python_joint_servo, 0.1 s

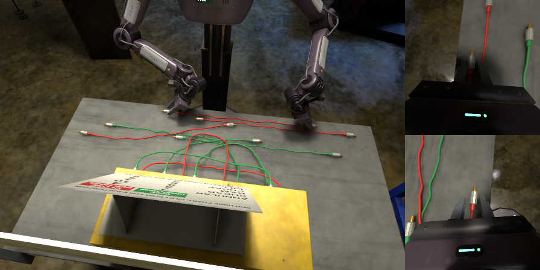R joints 16 31 -76 100 10 -110 -42, 309 -177 25, 12 -63 -77, -98 -19 1, 31. L joints -18 46 -5 100 -61 -80 -9, 303 470 30, -3 57 -82, 100 4 -1, 24. Torso joints 868. Base. Camera 1024 102 956, -54 -9 -84, -15 99 -1
right.servo_j([0.280, 0.540, -1.328, 1.745, 0.181, -1.916, -0.737])
right.gripper.move(0.031)
left.servo_j([-0.319, 0.804, -0.088, 1.737, -1.064, -1.392, -0.165])
left.gripper.move(0.024)
torso.move(0.868)
base.move(0.000, 0.000, 0.000)

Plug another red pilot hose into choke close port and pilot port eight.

right.servo_j([0.274, 0.534, -1.331, 1.715, 0.178, -1.887, -0.730])
left.servo_j([-0.292, 0.862, -0.185, 1.697, -0.976, -1.332, -0.168])
